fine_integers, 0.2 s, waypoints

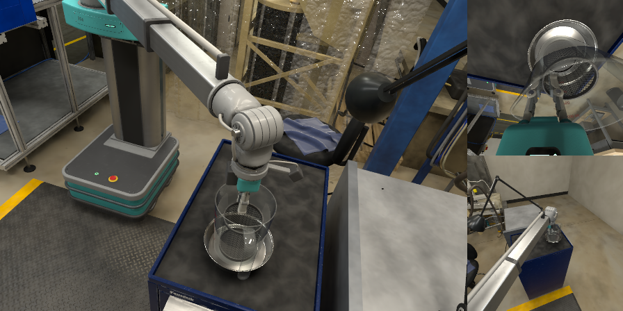R 799 813 112, 0 0 -100, 94 35 0, 11. Camera 1250 860 609, -76 -14 -63, -27 95 12
79900,81284,11219,-17947,-25751,1,1099

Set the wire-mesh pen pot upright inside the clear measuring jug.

79885,81246,13525,-17943,-25746,2,1151
